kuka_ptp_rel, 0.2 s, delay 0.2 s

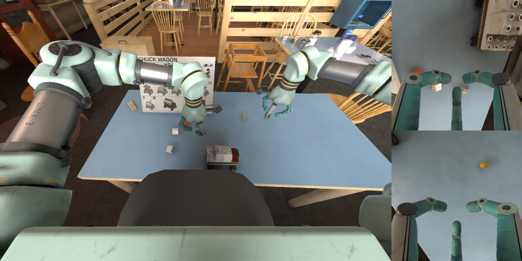R joints 102 51 -107 89 -113 98 -131, 535 -346 849, 0 0 -100, 73 -69 0, 40, tips 0 -28 133, 24 14 133, -25 14 133. L joints 100 14 -104 101 -108 90 -91, 454 1 836, -2 -2 -100, -86 -52 3, 24, tips 0 20 133, 17 -10 133, -17 -10 133. Torso joints 254. Base. Head 0 52. Camera 102 -2 1282, 62 0 -79, 0 -100 0

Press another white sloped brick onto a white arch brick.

L: PTP_REL {A1 -0.74, A2 2.41, A3 -2.11, A4 -3.11, A5 0.33, A6 -1.51, A7 -9.87}
L: GRIP(24.0)
